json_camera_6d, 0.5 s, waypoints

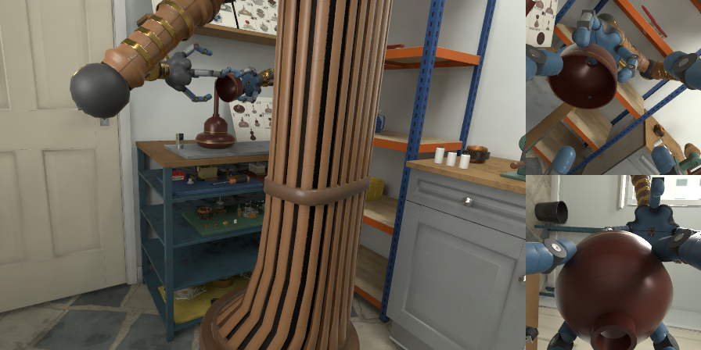R -132 -373 1360, -61 36 -71, -62 -78 13, 108, tips 0 -63 179, 63 0 179, 0 64 179, -64 0 179. L -210 -383 1225, 69 -14 71, 5 -97 -24, 138, tips 0 79 179, 79 0 179, 0 -79 179, -79 0 178. Base. Camera 1123, 6 -97 -24
{"right": {"position": [-0.132, -0.373, 1.360], "rotation": [0.501, -0.516, -0.695, -0.616, -0.776, 0.132], "gripper": 0.108, "thumb": [0.000, -0.063, 0.179], "index": [0.063, 0.000, 0.179], "middle": [0.000, 0.064, 0.179], "ring": [-0.064, 0.000, 0.179]}, "left": {"position": [-0.210, -0.383, 1.225], "rotation": [-0.723, -0.202, 0.661, 0.052, -0.970, -0.239], "gripper": 0.138, "thumb": [0.000, 0.079, 0.179], "index": [0.079, 0.000, 0.179], "middle": [0.000, -0.079, 0.179], "ring": [-0.079, 0.000, 0.178]}, "base": [0.000, 0.000, 0.000]}

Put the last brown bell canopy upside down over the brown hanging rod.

{"right": {"position": [-0.149, -0.395, 1.288], "rotation": [0.554, -0.537, -0.636, -0.472, -0.832, 0.290], "gripper": 0.093, "thumb": [0.000, -0.055, 0.178], "index": [0.052, 0.000, 0.177], "middle": [0.000, 0.052, 0.177], "ring": [-0.051, 0.000, 0.177]}, "left": {"position": [-0.210, -0.382, 1.224], "rotation": [-0.723, -0.202, 0.660, 0.051, -0.969, -0.240], "gripper": 0.138, "thumb": [0.000, 0.079, 0.179], "index": [0.079, 0.000, 0.179], "middle": [0.000, -0.079, 0.179], "ring": [-0.079, 0.000, 0.178]}, "base": [0.000, 0.000, 0.000]}
